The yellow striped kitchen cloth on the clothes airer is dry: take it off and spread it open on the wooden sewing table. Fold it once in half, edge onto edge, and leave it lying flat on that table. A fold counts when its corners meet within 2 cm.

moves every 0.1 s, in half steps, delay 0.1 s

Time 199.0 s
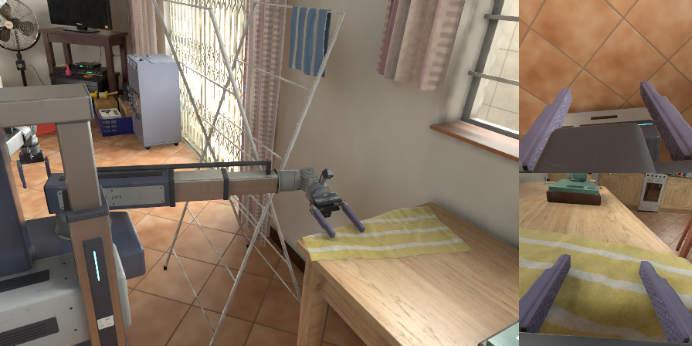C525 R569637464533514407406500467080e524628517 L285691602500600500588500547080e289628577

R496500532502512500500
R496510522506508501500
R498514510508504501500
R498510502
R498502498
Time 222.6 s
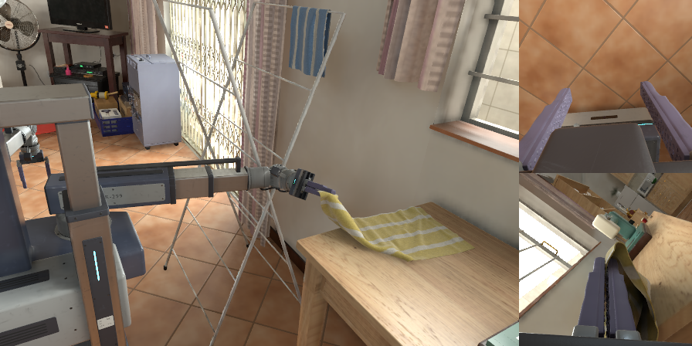C525 R560614473552476418471585457002e503628518 L285691602500600500588500547080e289628577

R575458521486504485500
R577460524488504488500
R577466524490502488500
R579474526494500489500
R581484526497498491500
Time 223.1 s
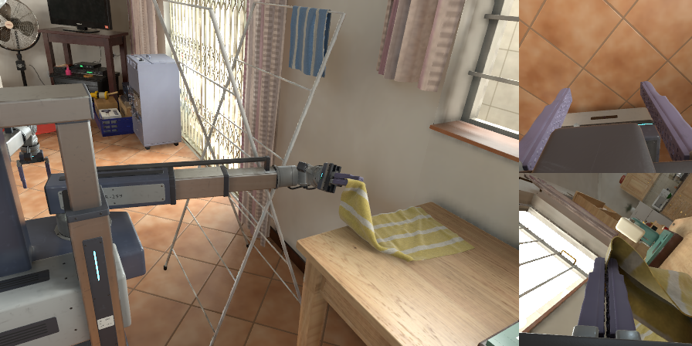C525 R579606479546464419478584451002e526628523 L285691602500600500588500547080e289628577

R580496528503496494500
R580508530509494495500
R578522532514490498500
R576536532520486501500
R572546531526484504500
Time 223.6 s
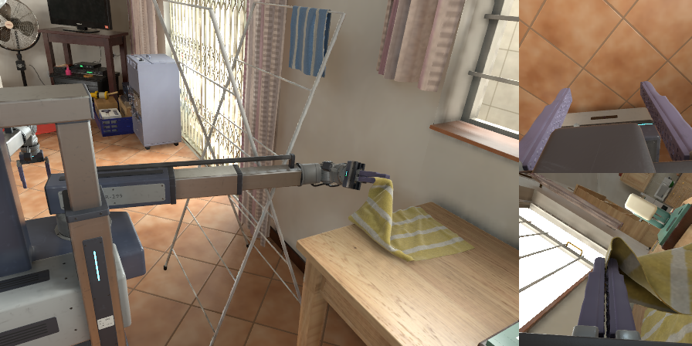C525 R599610486550470419483589457002e544628530 L285691602500600500588500547080e289628577

R564558527531484507500
R558570526535482510500
R545580522538480513500
R535586520542478515500
R520576516536480514500
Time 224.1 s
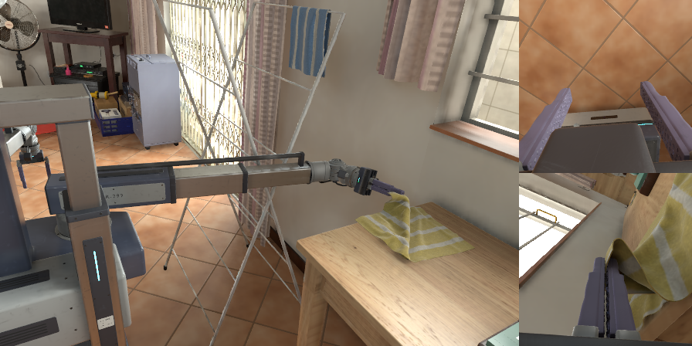C525 R613627493564498423480596481002e549628533 L285691602500600500588500547080e289628577

R510558510529482511500
R503532505517490507500
hold
hold
R498496500
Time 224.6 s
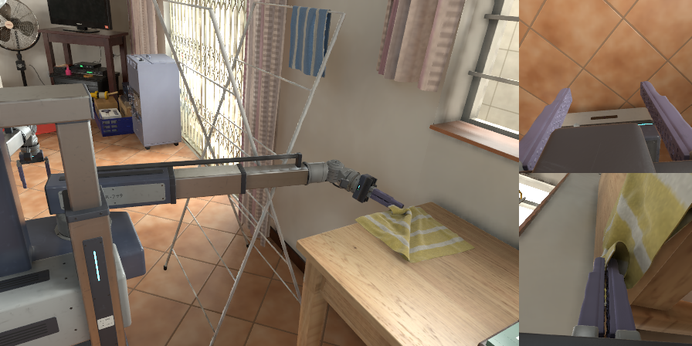C525 R615636494569512429476597493002e547628531 L285691602500600500588500547080e289628577

hold
R498494500498500500513
R498490500498500498500
R498486500497500495500
R498486500
R498488500496500497500
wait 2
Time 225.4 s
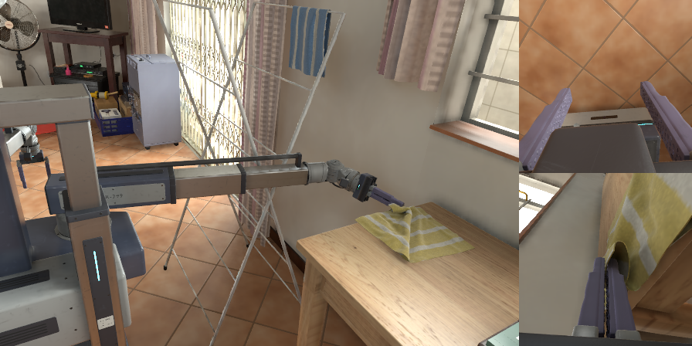C525 R614634494570509429478597490002e547628531 L285691602500600500588500547080e289628577

hold
R498496502500498500500
R493496507500494500500
R488496512500488498500
R483494517500484498500
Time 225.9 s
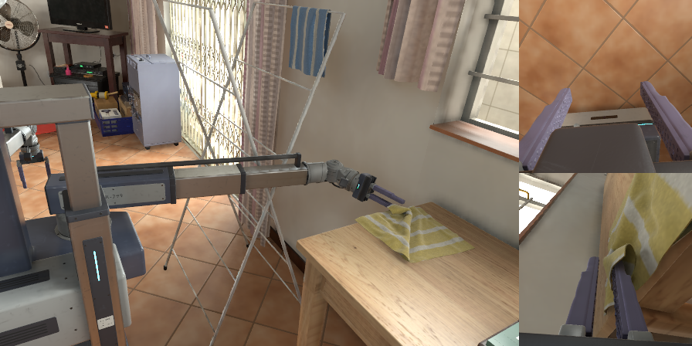C525 R614634495571509430478597490015e544628531 L285691602500600500588500547080e289628577

R478494519500482500500
R478494521500482500500
R478494521500480500500
R478494521500480498500
R478492521498480498500
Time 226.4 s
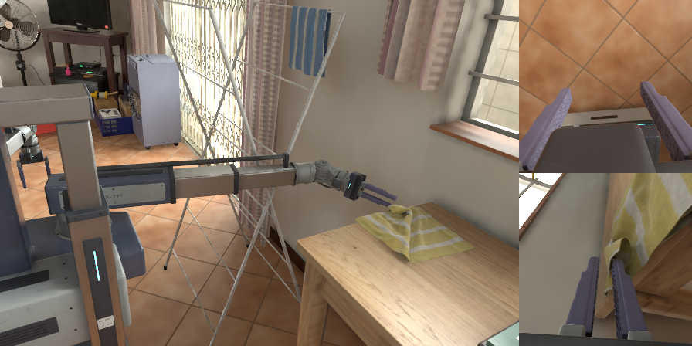C525 R609634500581508442481597486015e533628528 L285691602500600500588500547080e289628577

R478492523498482498500
R480494519498484498500
R483494515500488498500
R488496508500492500500
R493496505500496500500
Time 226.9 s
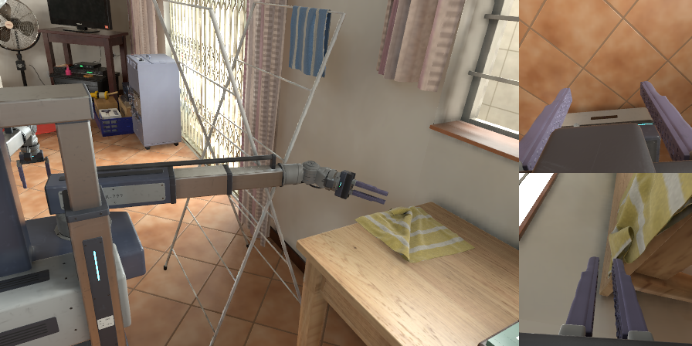C525 R605633504588507454484597484015e525628526 L285691602500600500588500547080e289628577

hold
hold
R489498494500502500520
R476500488502504502500
R459506479502508502500
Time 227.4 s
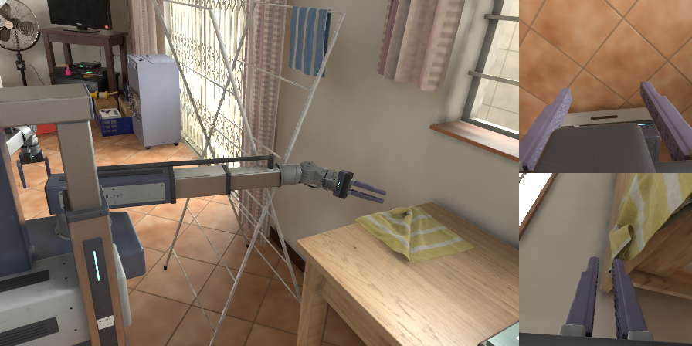C525 R603633504588507454484597484015e523628525 L285691602500600500588500547080e289628577

R450508473503510505500
R444510470503512507500
R444514470503512507500
R444514470505512507500
R445516468505512507500
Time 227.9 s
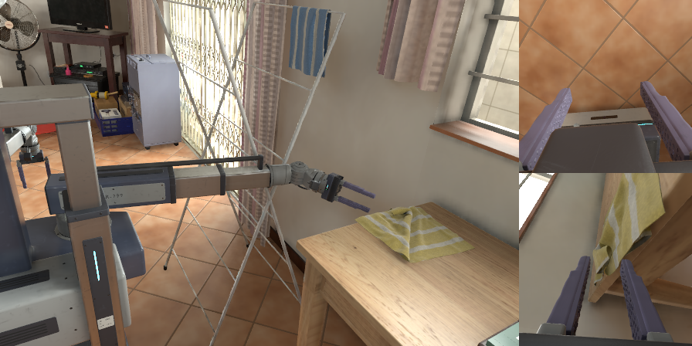C525 R591636497584512447478597488035e514628523 L285691602500600500588500547080e289628577

R445516468505514507500
R449516469505514507500
R458514474505512507500
R467510480503508505500
R482506489
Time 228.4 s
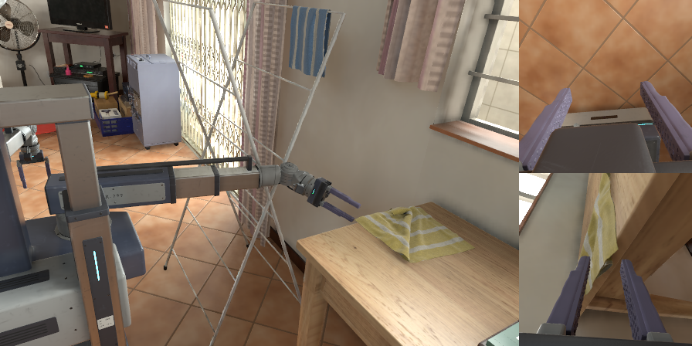C525 R580641490577519439471596494035e507628521 L285691602500600500588500547080e289628577

hold
R498498500
R498496500500500500500
hold
R500498498500502500500
R503498494500506500500
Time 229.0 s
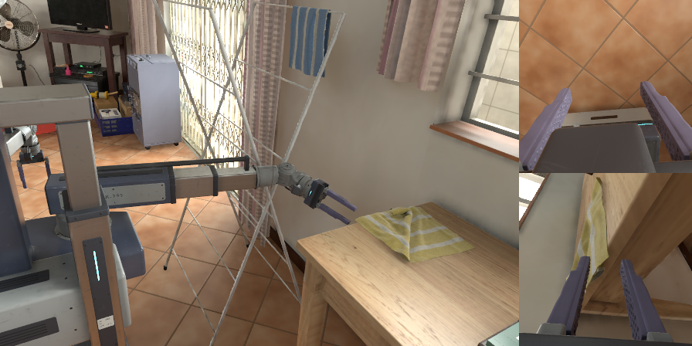C525 R578641489576520438470595495035e506628520 L285691602500600500588500547080e289628577

R506496491500510500500
R509496485500514500500
R511496484500516500500
R513496482500518500500
R511496484500518500500
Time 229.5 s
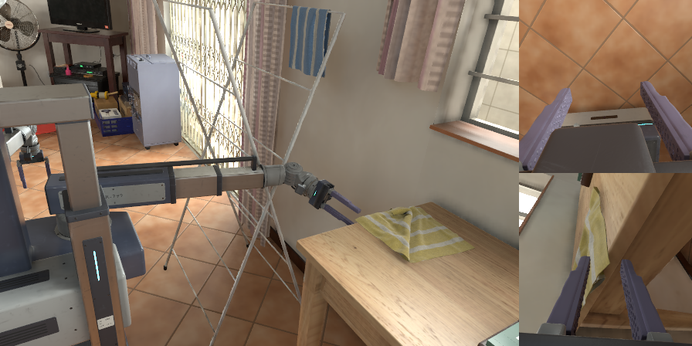C525 R581641486568520430470595498035e514628522 L285691602500600500588500547080e289628577

R508496487500516500500
R503496492500510500465
R501494496500506498500
hold
R498494500498502498500
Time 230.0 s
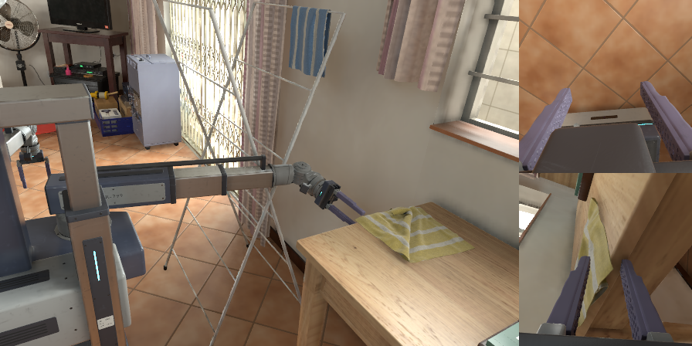C525 R582641484562520425471596501030e519628524 L285691602500600500588500547080e289628577

R498492500
R500492500498502500500
hold
hold
hold
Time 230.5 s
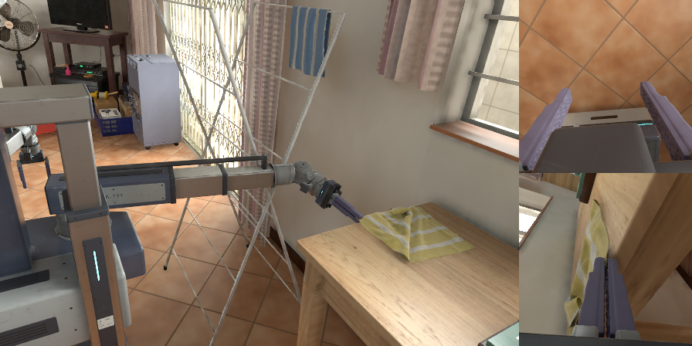C525 R582640484562519424471596500002e520628524 L285691602500600500588500547080e289628577

hold
R500488498496500499500
R507482497492500499500
R517476497488500500500
R525472498486500502500
R530478503485500503500
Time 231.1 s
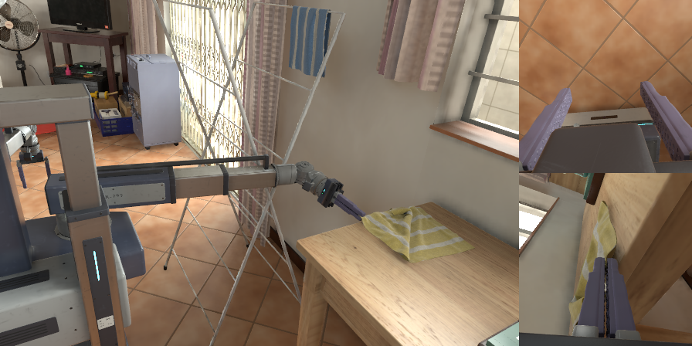C525 R585637484562514422470595493002e522628525 L285691602500600500588500547080e289628577

R532486506488502508500
R533494506490502508500
R531498507494502509500
R525500506497504508500
R518502503499504506500
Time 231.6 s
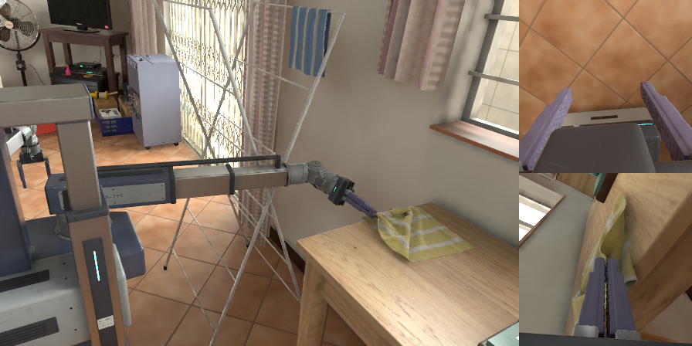C525 R593636485559512420464592487002e532628528 L285691602500600500588500547080e289628577

R510504502501502504500
R502506500504500503500
R498506500
R498504500504500503500
R498504500
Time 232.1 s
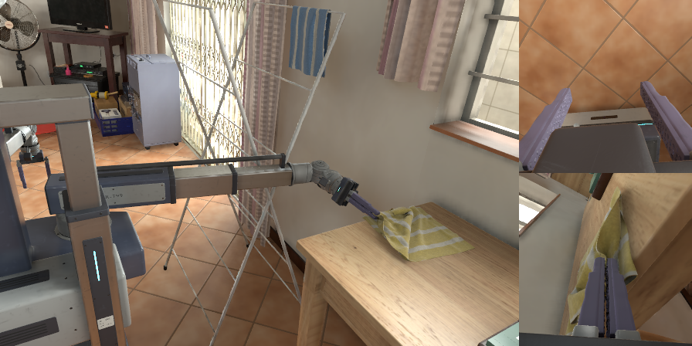C525 R594638485558515420461592489002e534628528 L285691602500600500588500547080e289628577

hold
R493502495502502500500
R488502488502504500500
R481502480502506500500
R478502476502508502500
R474502473502508502500
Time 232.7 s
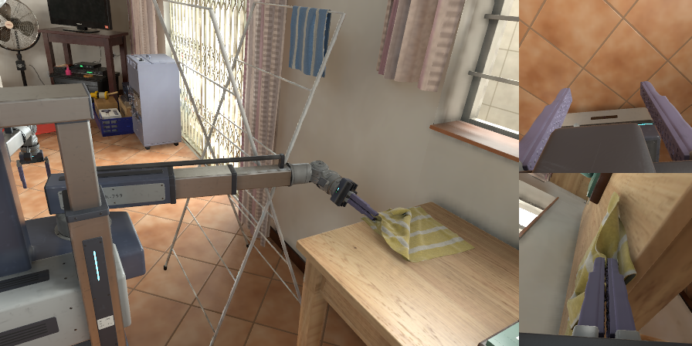C525 R592638483556515418461592491002e533628527 L285691602500600500588500547080e289628577

R473502471502510502500
R473502471502510500500
R472502473502510500500
R472502473502510502500
R472502473502508502500
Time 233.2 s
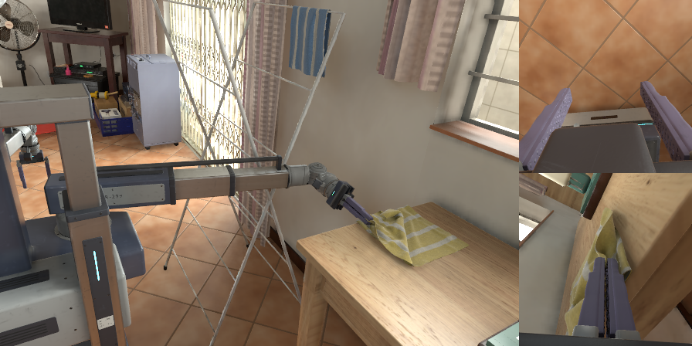C525 R586638477550515415461592493002e531628523 L285691602500600500588500547080e289628577

R476502477502508502500
R481502482
R490502490502504500500
hold
hold
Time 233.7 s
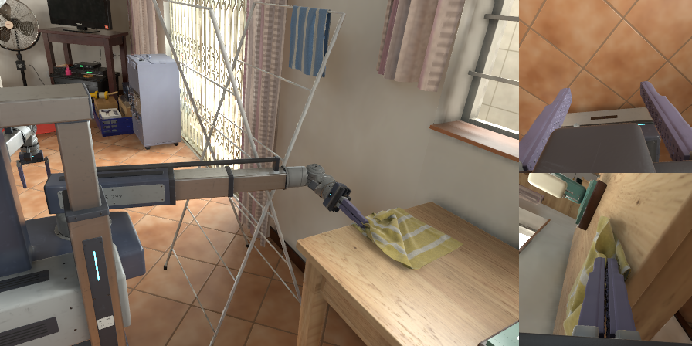C525 R583638473547515413461592495002e529628521 L285691602500600500588500547080e289628577

hold
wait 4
R498494498498504500500
R499486496494508499500
R502480498492522497500
R506476503492534497500
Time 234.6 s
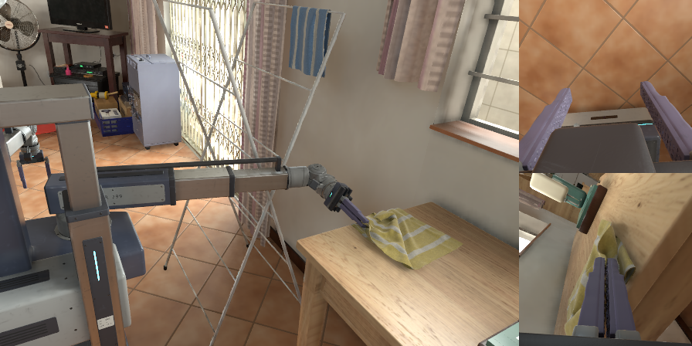C525 R583636473541512410461592495002e533628523 L285691602500600500588500547080e289628577

R508482510494546497500
R506490511496550499500
R504502513502550500500
R502512513508546501500
R500518510510530500500
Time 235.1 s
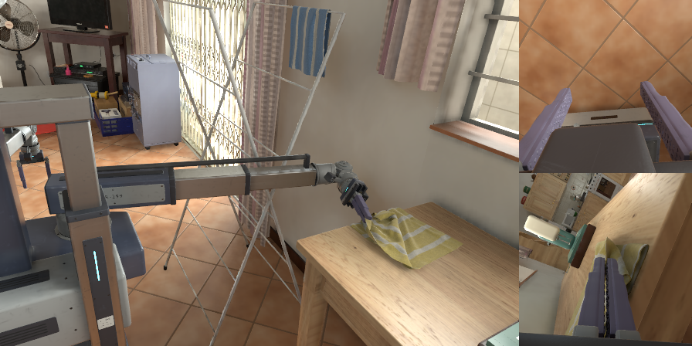C525 R585636475504511401462592509002e558628531 L285691602500600500588500547080e289628577

R499516506510516500500
R498510502
R498504500
R499504496502496500500
R498504489502490500500
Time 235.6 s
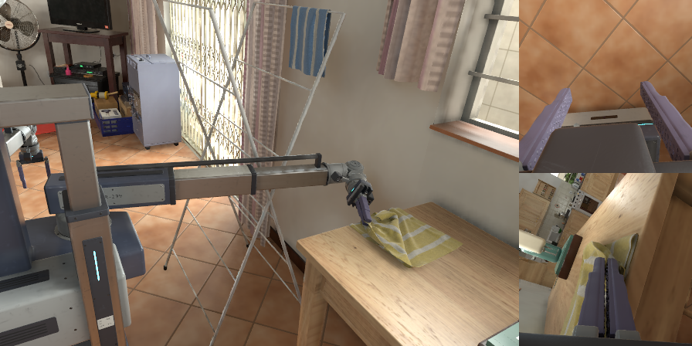C525 R585638476497515401463592515002e562628531 L285691602500600500588500547080e289628577

R495504481502484500500
R494504475502478500500
R493504470502474500500
R493504472502472500500
R491504472502472500500
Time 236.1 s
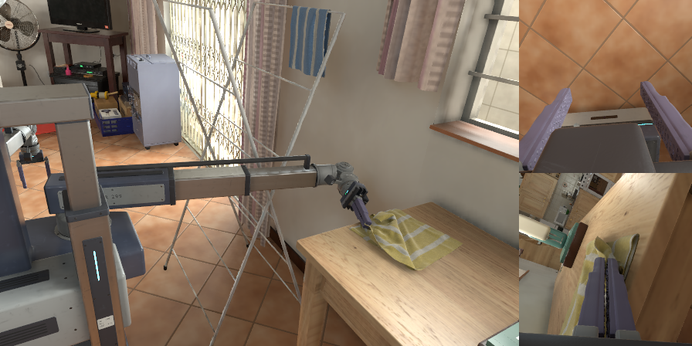C525 R584638472515515402461592508002e550628526 L285691602500600500588500547080e289628577

R490504476502472502500
R488504478502472502500
R485504479502470500500
R483504481502470500500
R480504484502470500500
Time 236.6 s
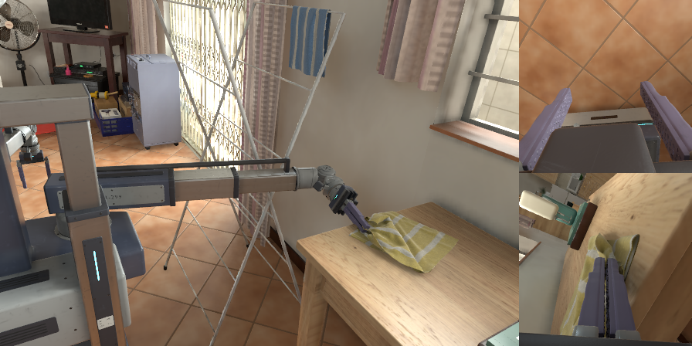C525 R581638467537515408460592499002e533628518 L285691602500600500588500547080e289628577

R484504489502476502500
R485504493502482502500
R492504497502490502500
hold
R498504500502498500500
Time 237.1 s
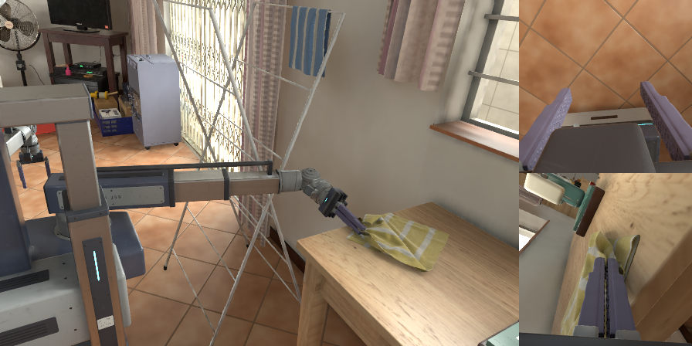C525 R579638465549515414460592494002e524628514 L285691602500600500588500547080e289628577

hold
hold
hold
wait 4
R498496500498502500500
R498488500496506499500
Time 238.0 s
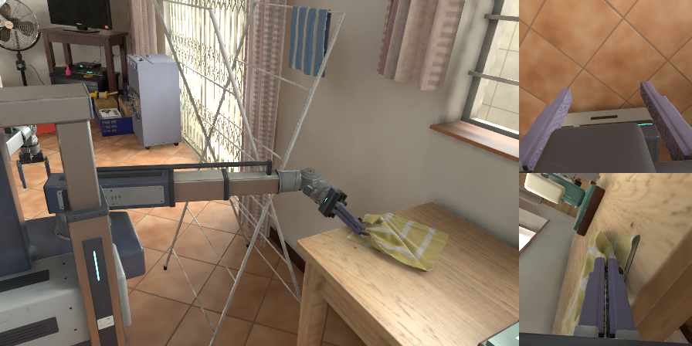C525 R579638465549515414461592494002e524628514 L285691602500600500588500547080e289628577

R502482500492520497500
R502478502492536497500
R503482507494548499500
R502490511498552500500
R502500513502550500500
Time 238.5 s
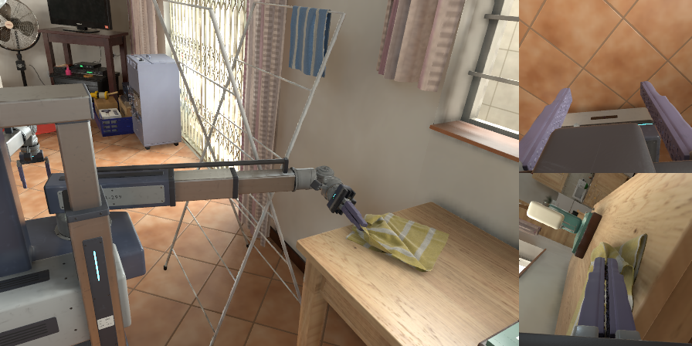C525 R580635466522510403461592501002e541628521 L285691602500600500588500547080e289628577

R500510512506546501500
R496514510508532501500
R497516506508518499500
R496510501506506499500
hold
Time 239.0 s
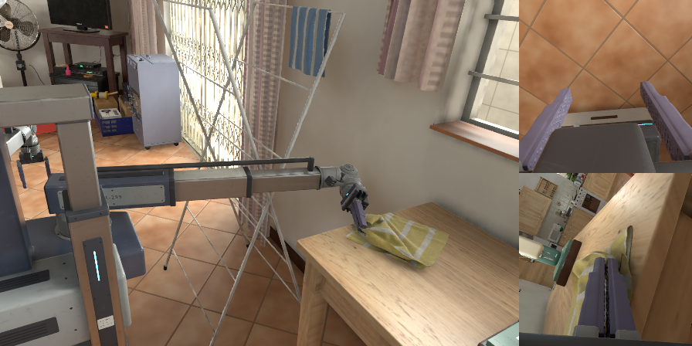C525 R580638468498515401463592515002e556628524 L285691602500600500588500547080e289628577

R496504497502494500500
R493504493502490500500
R486504487502484500500
R483504483502480500500
R481504480502476500500
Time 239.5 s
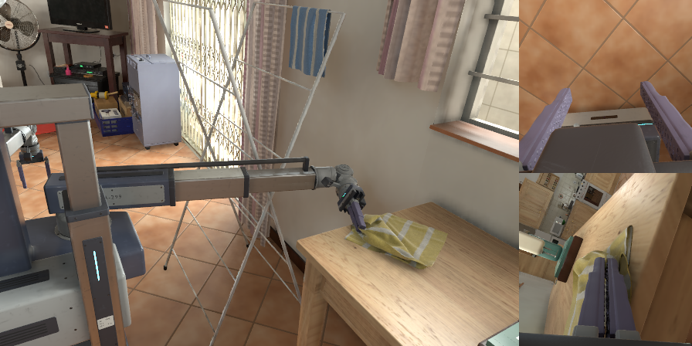C525 R578638467507515401462592511002e549628522 L285691602500600500588500547080e289628577

R481504480502474500500
R479504482502474502500
R479504482502476502500
R482504487502480500500
R488504490502484500500
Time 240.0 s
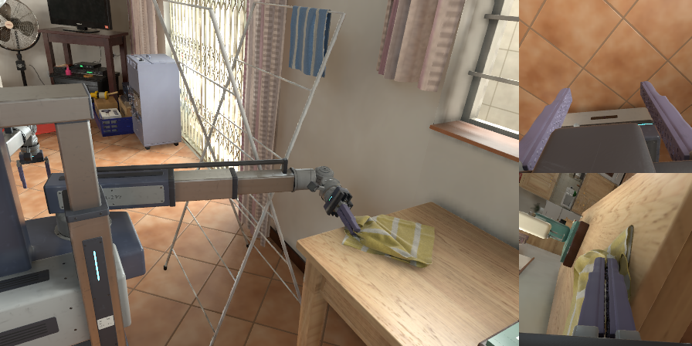C525 R574638463526515405460592503002e533628517 L285691602500600500588500547080e289628577

hold
R495504495
hold
hold
hold
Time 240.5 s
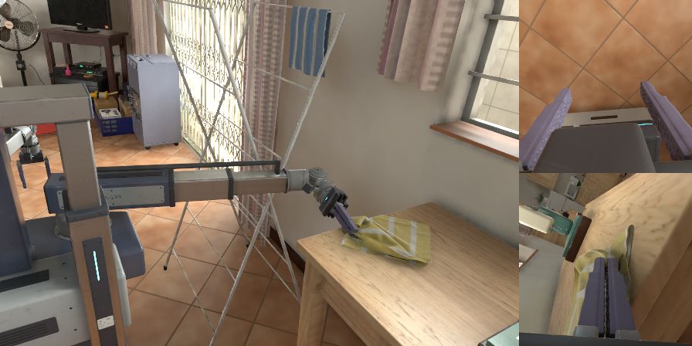C525 R573638463530515406460592502002e530628516 L285691602500600500588500547080e289628577

hold
R503492496496498501500
R509476497489498502500
R518454499479498502500
R524438502471496503500
